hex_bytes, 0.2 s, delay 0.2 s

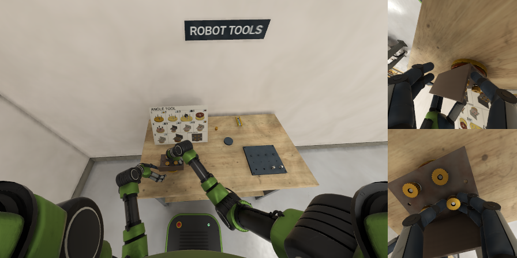R -122 816 357, 0 100 0, 97 0 -23, 17, tips 0 -18 145, 12 17 147, -12 16 147. L -208 800 285, 61 77 17, -58 29 76, 69, tips 0 44 145, 12 -42 146, -12 -42 147. Base. Head 0 52. Camera 887, 0 78 62, 100 0 0

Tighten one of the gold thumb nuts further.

800800800800800800C2C8007BA80480083980280083B801800800800800800800734800800800800800800800800800800800800800800
